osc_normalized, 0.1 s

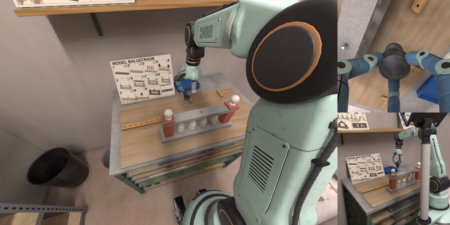R 481 -18 257, 0 0 -100, 100 1 0, 34, tips 0 -24 146, 22 13 146, -22 13 146. Base. Head -14 50. Camera 47 191 646, 62 -16 -77, -24 -97 0

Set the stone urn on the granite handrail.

[-0.090, -0.053, 0.001, 0.000, 0.000, 0.000, 0.73, 0.000, 0.000, 0.000, 0.000, 0.000, 0.000, 0.000, 0.000, 0.000, 0.000, 0.000, 0.000, 0.000, 0.000]
